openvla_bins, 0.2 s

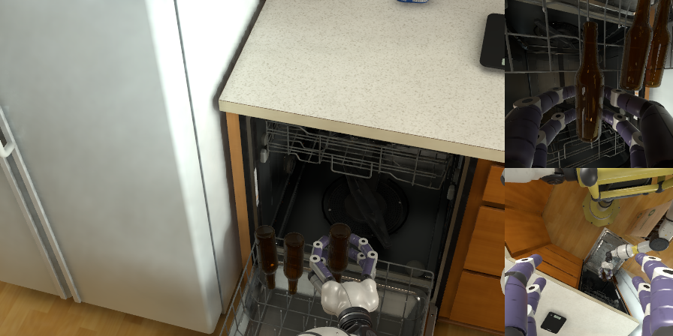R 526 5 1208, 5 66 75, -97 22 -13, 202, tips 29 -117 235, 29 116 235, -29 116 235, -29 -116 235. L 244 228 2174, -7 -65 75, -100 6 -4, 51, tips 30 39 234, 29 -38 234, -29 -38 234, -29 39 234. Camera 2261, -5 -66 -75

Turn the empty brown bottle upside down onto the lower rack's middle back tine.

128 128 128 128 128 128 255 128 128 128 128 128 128 128 128 128 128 128 128 128 130 131 128 128 128 47 128 128 128 128 128 128 128 128 128 128 128 128
